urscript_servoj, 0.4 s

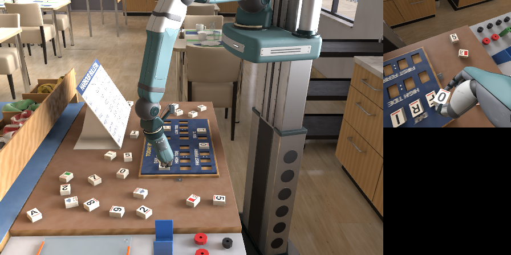R joints -27 77 87 29 -72, 423 158 884, -6 -68 -73, -26 72 -64, 21, tips 15 20 124, 15 70 125, 7 44 68. Torso joints 916. Base. Camera 635 1239 1540, -25 -86 -44, -96 27 2
servoj([-0.4797, 1.3489, 1.5127, 0.5141, -1.2550])
rq_move(198)
set_thumb([0.015, 0.020, 0.124])
set_index([0.015, 0.070, 0.125])
set_middle([0.007, 0.044, 0.068])
set_torso([0.916])
set_base([0.000, 0.000, 0.0000])

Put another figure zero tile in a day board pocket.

servoj([-0.5537, 1.4621, 1.4211, 0.8472, -1.9002])
rq_move(238)
set_thumb([0.016, 0.024, 0.124])
set_index([0.016, 0.065, 0.124])
set_base([0.000, 0.000, 0.0001])
